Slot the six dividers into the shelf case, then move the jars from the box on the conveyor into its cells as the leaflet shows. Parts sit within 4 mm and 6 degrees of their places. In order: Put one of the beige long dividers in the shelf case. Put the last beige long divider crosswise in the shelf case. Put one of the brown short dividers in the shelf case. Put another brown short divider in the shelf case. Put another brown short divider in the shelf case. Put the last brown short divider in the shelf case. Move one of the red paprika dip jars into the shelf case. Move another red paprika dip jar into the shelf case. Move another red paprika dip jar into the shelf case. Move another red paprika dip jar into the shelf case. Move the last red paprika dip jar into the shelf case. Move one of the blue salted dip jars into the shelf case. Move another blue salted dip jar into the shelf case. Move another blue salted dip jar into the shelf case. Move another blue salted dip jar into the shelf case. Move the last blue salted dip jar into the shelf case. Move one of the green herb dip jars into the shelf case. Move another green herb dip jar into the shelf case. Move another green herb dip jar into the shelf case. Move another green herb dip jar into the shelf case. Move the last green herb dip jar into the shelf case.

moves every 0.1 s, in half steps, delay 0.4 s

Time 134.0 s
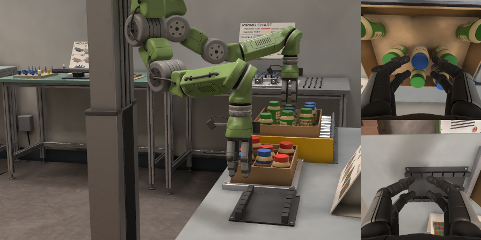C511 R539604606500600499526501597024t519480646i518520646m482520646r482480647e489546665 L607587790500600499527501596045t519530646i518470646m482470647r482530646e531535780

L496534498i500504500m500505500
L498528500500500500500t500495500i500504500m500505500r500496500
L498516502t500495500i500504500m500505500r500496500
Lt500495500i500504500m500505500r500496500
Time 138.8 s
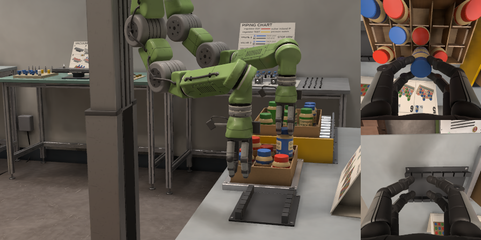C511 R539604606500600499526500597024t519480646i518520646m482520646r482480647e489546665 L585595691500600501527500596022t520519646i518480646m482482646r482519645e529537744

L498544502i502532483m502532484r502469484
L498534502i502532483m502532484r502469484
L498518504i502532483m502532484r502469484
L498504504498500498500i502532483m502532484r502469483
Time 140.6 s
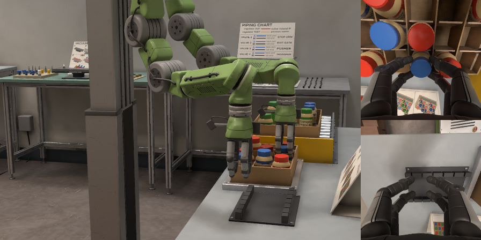C511 R539604606500600500526500597024t519480646i518520646m482520646r482480647e489546665 L585610691500600500527500596034t520525646i518475646m482476646r482523646e529540744

L535474594
L539482601
L541484601
L539484601
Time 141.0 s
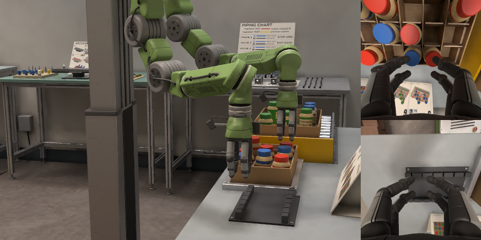C511 R539604606500600500526500597024t519480646i518520646m482520646r482480647e489546665 L588599699501600499527500596045t519530646i518470646m482470646r482531646e528540748

L537484600
L539482601502500500500
L539484601
L539484601
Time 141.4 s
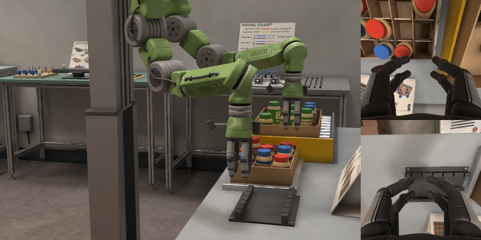C511 R539604606500600500526500597024t519480646i518520646m482520646r482480647e489546665 L597595720500600499527501596045t519530646i518470646m482470646r482530646e529540756

L537484600
L537484598
L539484599
L539484599
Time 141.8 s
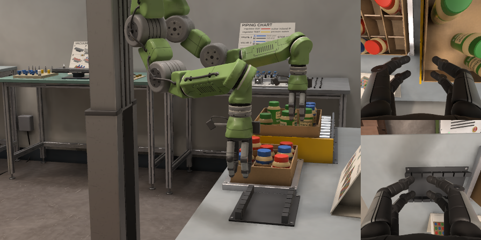C511 R539604606500600500526500597024t519480646i518520646m482520646r482480647e489546665 L606591742500600499527501596045t519530646i518470646m482470646r482530646e532539763

L537486600
L537488600
L539488599
L539488599
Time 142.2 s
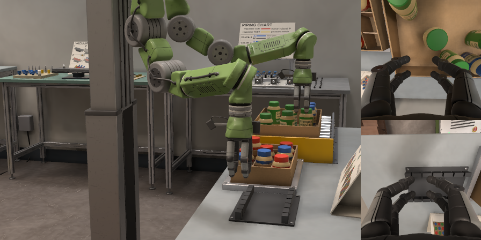C511 R539604606500600499526500597024t519480646i518520646m482520646r482480647e489546665 L614588764500600499527501596045t519530646i518470646m482470646r482530646e537536770

L535490594
L529496582
L523502564
L514506536
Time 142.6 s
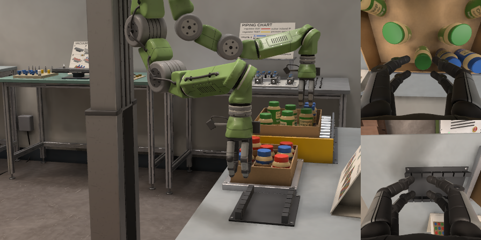C511 R539604606500600499526500597024t519480646i518520646m482520646r482480647e489546665 L623586785500600499527501596045t519530646i518470646m482470646r482530646e546531778

L504508514
L498506504
hold
hold
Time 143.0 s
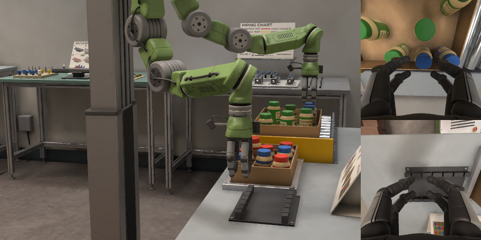C511 R539604606500600499526501597024t519480646i518520646m482520646r482480647e489546665 L630586802500600499527501596045t519530646i518470646m482470646r482530646e554525786

hold
hold
hold
L498498498
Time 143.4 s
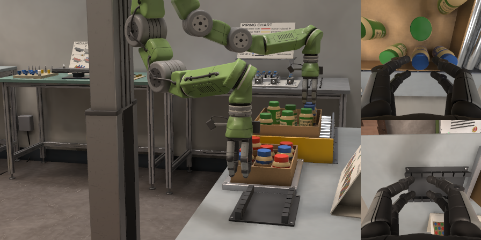C511 R539604606500600499526501597024t519480646i518520646m482520646r482480647e489546665 L630587803500600500527500596045t519530646i518470646m482470646r482530646e554525787

hold
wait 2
L496514500t500496500i500504500m500504500r500496500
L496530498
L496534500t500496500i500504500m500504500r500496500
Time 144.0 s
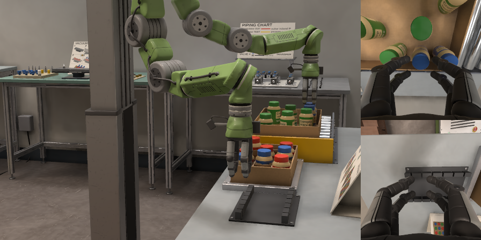C511 R539604606500600499526501597024t519480646i518520646m482520646r482480647e489546665 L630587803500600500527500596045t519530646i518470646m482470646r482530646e554525787

L498528500t500496500i500504500m500504500r500496500
L498516500t500496501i500504501m500504501r500496501
Lt500496501i500504501m500504501r500496501
Lt500496500i500504500m500505500r500496500
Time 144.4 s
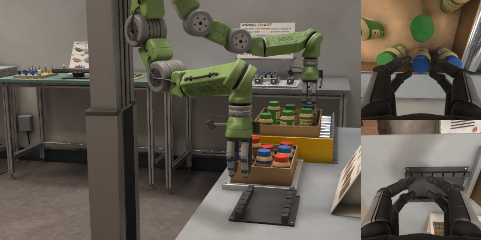C511 R539604606500600499526501597024t519480646i518520646m482520646r482480647e489546665 L630590802500600500527500596039t519527646i518473646m482472646r482528646e554526787

Lt500500499i500505500m500506500r500495500
Li500506500m500501500r500494500
Lt500493499i500507498m500508498r500492498
L498494500t500483495i500519492m500520492r500480492
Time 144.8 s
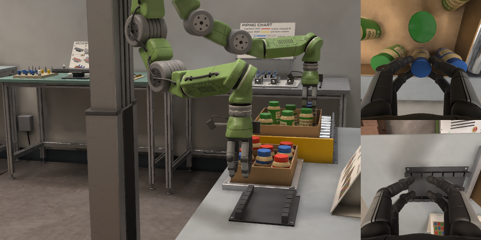C511 R539604606500600499526501597024t519480646i518520646m482520646r482480647e489546665 L630595802500600500527500596030t519523647i518477647m482477647r482523647e554527787

L498476500t500480493i500525488m500526488r500474488
L498452500t500481492i500527487m500527487r500473487
L496422500t499480491i500529486m500529486r500470486
L494400498t499479490i500531484m500531485r500469484
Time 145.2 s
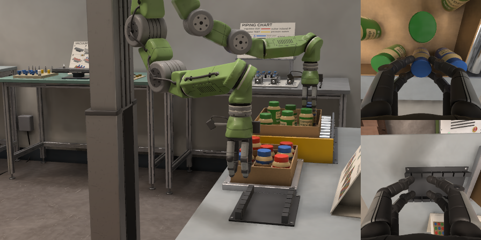C511 R539604606500600499526501597024t519480646i518520646m482520646r482480647e489546665 L630594802500600500527500596025t519521647i518480647m482479647r482521647e554527787

L486400486t499477489i500533482m500533483r500467482e500464494
L474416470500500502500
L455448445t499478490r500467483
L439478423
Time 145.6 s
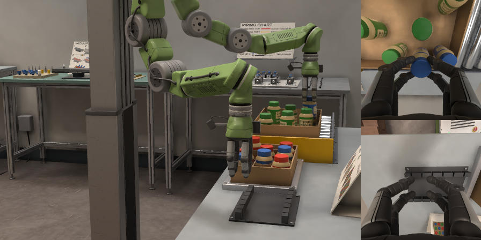C511 R539604606500600499526501597024t519480646i518520646m482520646r482480647e489546665 L630582802501600500527500596022t519519646i518481646m482481646r482519646e554525787

L431492413
L429494411
L429496413
L431498413e442506469
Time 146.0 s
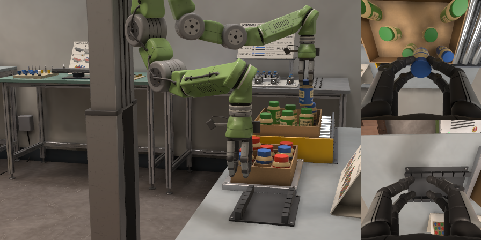C511 R539604606500600499526501597024t519480646i518520646m482520646r482480647e489546665 L623568794501600500527500596021t519518646i518481646m482481646r482519646e549522784

L431498413e440494473
L429498413e442492477
L429502413e444496481
L429506413e448500483
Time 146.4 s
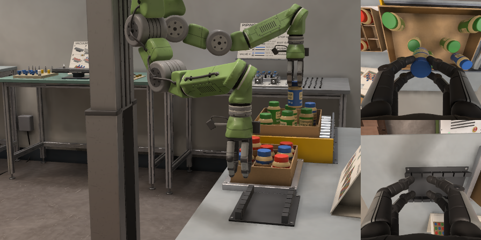C511 R539604606500600499526501597024t519480646i518520646m482520646r482480647e489546665 L608567774501600501527499596021t519518646i518481646m482481646r482519646e535527776

L431512413e454508487
L431518415e458514489
L431524417
L433528417
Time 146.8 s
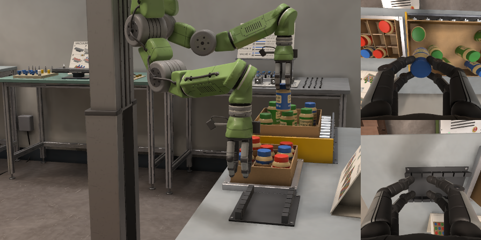C511 R539604606500600499526501597024t519480646i518520646m482520646r482480647e489546665 L593567755501600501527499596021t519518646i518481646m482481646r482519646e522527770

L433530417
L433532419
L433536421
L437542427
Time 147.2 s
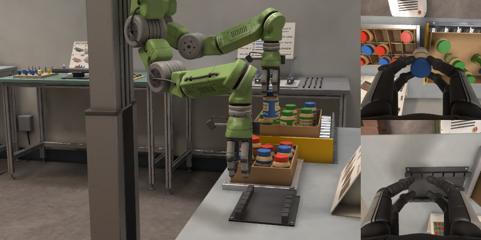C511 R539604606500600499526501597024t519480646i518520646m482520646r482480647e489547665 L579571737501600501527499596021t519518646i518481646m482481646r482519646e512530768

L455552447
L476556472
L490542490
L496524500
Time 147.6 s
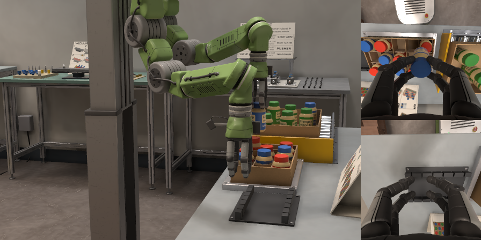C511 R539604606500600499526501597024t519480646i518520646m482520646r482480647e489547665 L565579719500600501527499596021t519518646i518481646m482481646r482519646e507535766

hold
L498500502
hold
hold
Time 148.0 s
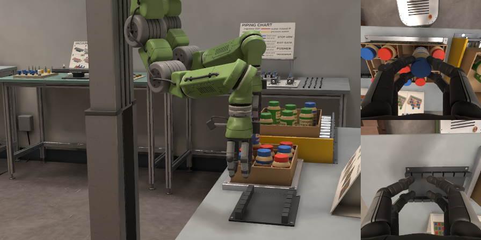C511 R539604606500600499526500597024t519480646i518520646m482520646r482480647e489547665 L560589713500600501527499596021t519518646i518481646m482481646r482519646e506541765

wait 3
L498498504
Li501533482m501533483r501467483
Li501533482m501533483r501467483
Li501533482m501533483r501467483
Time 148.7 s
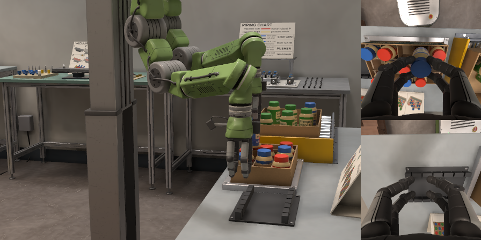C511 R539604606500600500526500597024t519480646i518520646m482520646r482480647e489547665 L560590713500600500527500596021t519518646i518481646m482481646r482519646e506542766

Li501533482m501533483r501467483
L500504502i501533482m501533483r501467483
L498516502i501533482m501533483r501467483
L498524502i501533482m501533483r501467483
L498524502i501533482m502533483r502467483
L498526502i502533482m502533483r502467483
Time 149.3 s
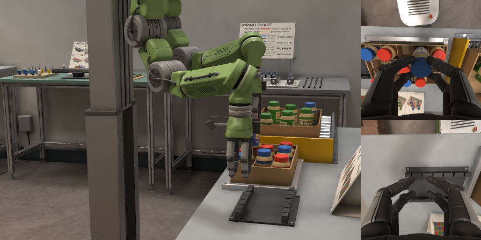C511 R539604606500600499526500597024t519480646i518520646m482520646r482480647e489547665 L560590713500600500527500596021t519518646i518481646m482481646r482519646e505542766

L498528504i502533482m502533483r502467483
L498534502i502533482m502533483r502467483
L498544502i502533482m502533483r502467483
L498548502i502533482m502533483r502467483
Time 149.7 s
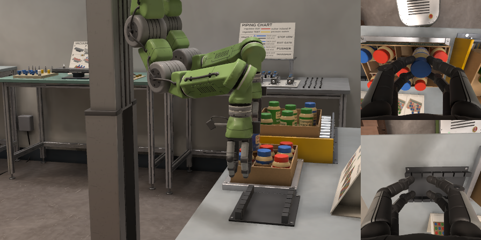C511 R539604606500600499526500597024t519480646i518520646m482520646r482480647e489547665 L560595713500600500527500596021t519518646i518481646m482481646r482519646e505544766

L498542502i502533482m502533483r502467483
L498528502i502533482m502533483r502467483
Li502533482m502533483r502467483
Lt498479491i502533482m502533483r502467483
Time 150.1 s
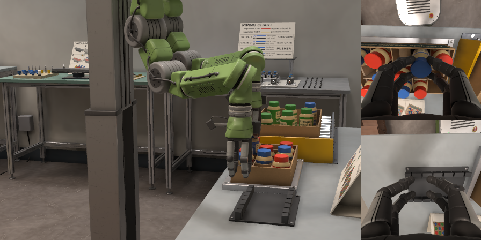C511 R539604606500600499526500597024t519480646i518520646m482520646r482480647e489547665 L560604713500600501527500596021t519518646i518481646m482481646r482519646e505546767

Li502533482m502533483r502467483
Li502533482m502533483r502467483
L498500502t499489496i501518493m501518493r501482493
Lt501500500i500501500m500501500r500499500
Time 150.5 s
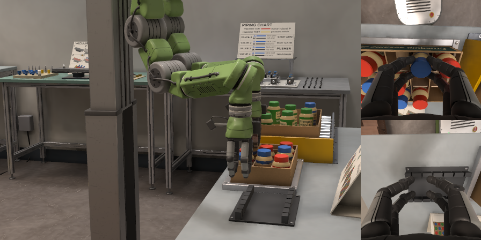C511 R539604606500600499526500597024t519480646i518520646m482520646r482480647e489547665 L560610713500600500527500596021t519518646i518481646m482481646r482519646e505548767

L498502502t500501500i500499500m500499500r500501500
Lt500501500i500499500m500499500r500501500
Lt500501500i500498500m500498500r500501500
Lt500502500i500498500m500498500r500502500
L500490504t499509500i500491500m500491500r500508500
L500470504t499510500i500490500m500490500r500510500
L508448516t499507500i500493500m500493500r500508500
L522434536t500502500i500498500m500498500r500503500
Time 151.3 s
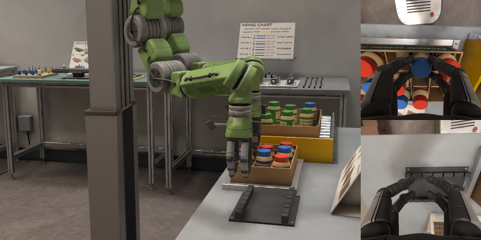C511 R539604606500600499526500597024t519480646i518520646m482520646r482480647e489547665 L560610713500600500527500596027t520521646i518479646m482479646r482522646e504548767

L537436556t500499500
L549450575r500499500e510476508
L555462583e514476506
L557468585
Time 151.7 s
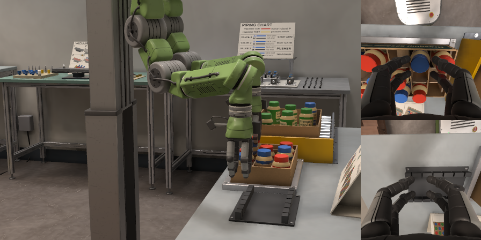C511 R539604606500600500526500597024t519480646i518520646m482520646r482480647e489547665 L561604715500600500527500596045t519531646i518470646m482470646r482530646e504547767

L557472587
L559474589
L561480589
L559486589
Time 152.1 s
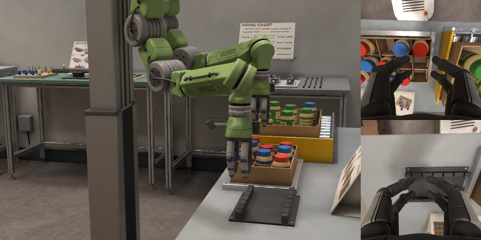C511 R539604606500600500526500597024t519480646i518520646m482520646r482480647e489546665 L571593729500600499527501596044t519530646i518470646m482470646r482531646e506542769

L561490591
L561492591
L559494589
L559496589
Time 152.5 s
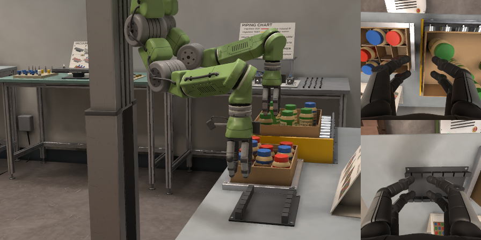C511 R539604606500600500526500597024t519480646i518520646m482520646r482480647e489546665 L584588748499600499527501596044t519530646i518470646m482470646r482530646e512539770

L559496591
L559494591
L561494591
L561496589
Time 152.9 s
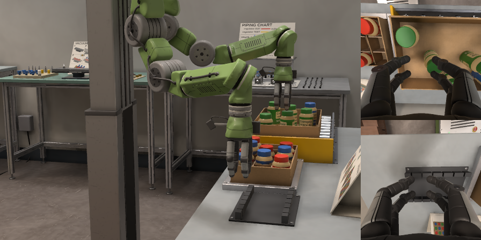C511 R539604606500600499526500597024t519480646i518520646m482520646r482480647e489546665 L597586767499600499527501596044t519530646i518470646m482470646r482530646e522536773

L559496589
L559494589
L559494589
L559494587
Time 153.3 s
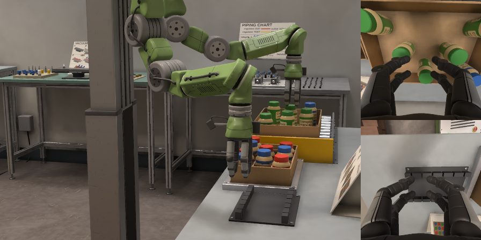C511 R539604606500600499526500597024t519480646i518520646m482520646r482480647e489546665 L611586786499600499527501596044t519530646i518470646m482470646r482530646e535532779

L553496579
L543502565
L529508544
L514510522
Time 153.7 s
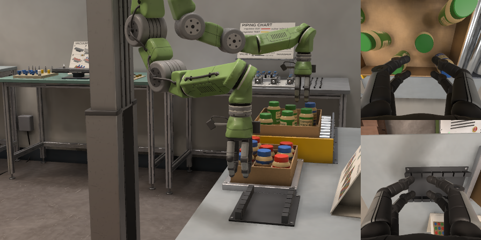C511 R539604606500600499526500597024t519480646i518520646m482520646r482480647e489546665 L624585805499600500527501596044t519530646i518470646m482470646r482530646e550525788

L504508506
hold
L498498498500500498500
hold
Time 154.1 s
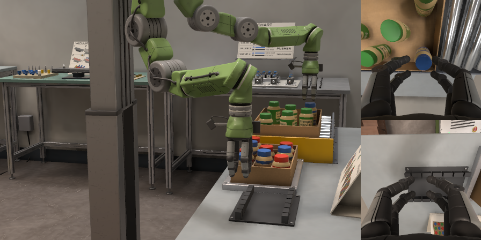C511 R539604606500600499526501597024t519480646i518520646m482520646r482480647e489546665 L633586819499600499527501596044t519530646i518470646m482470646r482530646e561515796

hold
hold
L496498500
hold
